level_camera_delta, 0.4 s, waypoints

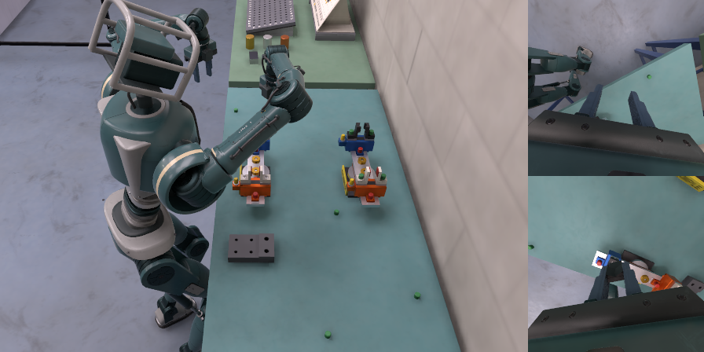R 49 893 1197, 0 100 0, 60 0 -80, 24. L -205 880 1395, 1 100 0, 68 0 73, 47. Base. Camera 1110, 1 70 71, 100 -2 0

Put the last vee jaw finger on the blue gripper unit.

R427514497500567500477 L500500500 B500500500
